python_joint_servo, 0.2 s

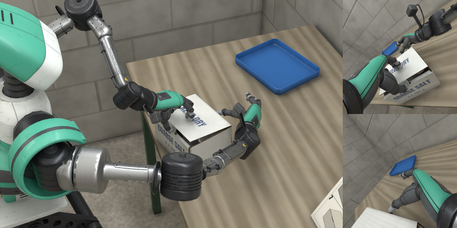R joints 98 42 -118 74 36 28 131, 649 -78 106, -5 95 -31, 100 7 5, 96, tips 16 -9 123, 24 106 124, 6 106 125, -10 41 66, -21 39 59. L joints 117 9 -105 113 54 -88 112, 455 -81 132, 23 1 -97, -97 -6 -23, 51, tips 15 -14 125, 24 -79 125, 6 -81 125, -10 -41 66, -21 -39 60. Torso joints 230. Base. Camera -119 -1173 1253, 34 67 -66, 87 -49 -5
right.servo_j([1.711, 0.727, -2.067, 1.286, 0.623, 0.482, 2.285])
right.gripper.move(0.096)
right.move_thumb(0.016, -0.009, 0.123)
right.move_index(0.024, 0.106, 0.124)
right.move_middle(0.006, 0.106, 0.125)
right.move_ring(-0.010, 0.041, 0.066)
right.move_little(-0.021, 0.039, 0.059)
left.servo_j([2.038, 0.160, -1.840, 1.975, 0.946, -1.537, 1.958])
left.gripper.move(0.051)
left.move_thumb(0.015, -0.014, 0.125)
left.move_index(0.024, -0.079, 0.125)
left.move_middle(0.006, -0.081, 0.125)
left.move_ring(-0.010, -0.041, 0.066)
left.move_little(-0.021, -0.039, 0.060)
torso.move(0.230)
base.move(0.000, 0.000, 0.000)

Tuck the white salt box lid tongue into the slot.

right.servo_j([1.710, 0.729, -2.066, 1.287, 0.623, 0.484, 2.282])
right.move_thumb(0.014, -0.016, 0.120)
right.move_index(0.024, 0.106, 0.125)
right.move_middle(0.006, 0.107, 0.125)
right.move_little(-0.021, 0.039, 0.060)
left.servo_j([2.036, 0.159, -1.842, 1.974, 0.946, -1.535, 1.959])
left.gripper.move(0.048)
left.move_thumb(0.016, -0.016, 0.124)
left.move_middle(0.006, -0.078, 0.125)
left.move_little(-0.021, -0.039, 0.059)
